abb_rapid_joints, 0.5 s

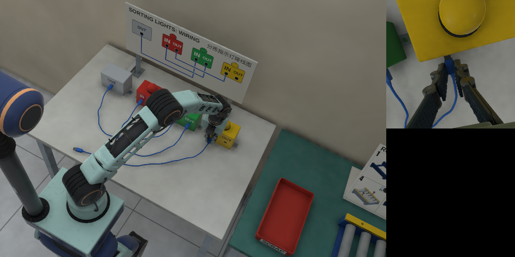R joints 27 48 4 83 0 44 -24, 584 -242 63, 10 0 -99, -1 -100 0, 14. Torso joints 378. Base. Camera -347 -420 1468, 55 16 -82, 45 -88 13
MoveAbsJ [27.0,48.5,3.5,82.6,-0.3,43.7,-24.1], vmax, fine, tool0;
g_MoveTo 13.8;
Set_torso [377.6];
Set_base [0.0,0.0,0.0];

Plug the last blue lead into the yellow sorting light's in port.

MoveAbsJ [26.1,50.7,3.4,78.0,-0.4,46.0,-23.4], vmax, fine, tool0;
g_MoveTo 0.0;
Set_base [-0.1,0.0,0.0];
